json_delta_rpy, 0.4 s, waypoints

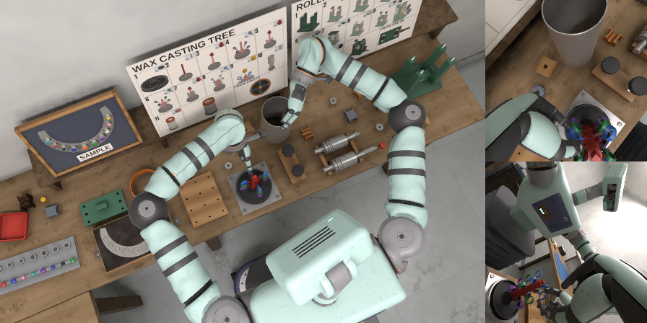R 500 -124 234, -14 48 -87, -75 52 41, 18, tips 13 19 104, 13 61 106, 5 37 62. L 445 7 140, -73 -3 -68, -68 12 73, 9, tips 13 -24 105, 13 -55 105, 6 -37 59. Base. Camera 139 158 1337, 26 -11 -96, -40 -92 0

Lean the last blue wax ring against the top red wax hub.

{"right": {"position": {"x": 0.0, "y": -0.2, "z": 0.0}, "thumb": {"thumb_x": 0.1, "thumb_y": 0.2, "thumb_z": 0.0}, "index": {"index_x": -0.2, "index_y": -0.2, "index_z": 0.0}, "middle": {"middle_x": -0.1, "middle_y": 0.4, "middle_z": -0.6}}, "left": {"position": {"x": -2.2, "y": -0.3, "z": -5.3}, "rotation": {"roll": 0.2, "pitch": 3.6, "yaw": -0.6}, "grip": 0.00, "thumb": {"thumb_x": 0.1, "thumb_y": -2.7, "thumb_z": 0.1}, "index": {"index_x": 0.4, "index_y": 2.6, "index_z": 0.1}, "middle": {"middle_x": -0.1, "middle_y": 0.1, "middle_z": 0.3}}, "base": {"forward": 0.0, "left": -0.1, "turn_left": 0.0}}
